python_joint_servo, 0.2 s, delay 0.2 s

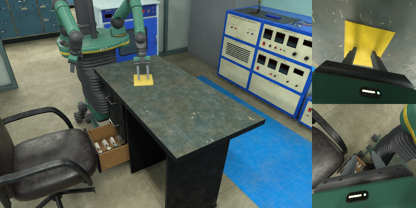R joints 18 41 16 79 -16 92 -57, 438 -289 739, -52 -6 -85, -73 56 40, 50. L joints 10 43 22 98 -22 25 -3, 596 120 621, 29 -11 -95, 42 91 2, 50. Torso joints 528. Base. Camera 1894 -593 1370, -71 45 -55, 53 85 0
right.servo_j([0.322, 0.723, 0.276, 1.378, -0.276, 1.609, -0.991])
right.gripper.move(0.050)
left.servo_j([0.177, 0.758, 0.378, 1.704, -0.392, 0.439, -0.045])
left.gripper.move(0.050)
torso.move(0.528)
base.move(0.000, 0.000, 0.000)

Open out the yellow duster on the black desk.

right.servo_j([0.258, 0.713, 0.413, 1.416, -0.290, 1.467, -1.209])
left.servo_j([0.195, 0.633, 0.437, 1.969, -0.414, 0.395, -0.123])
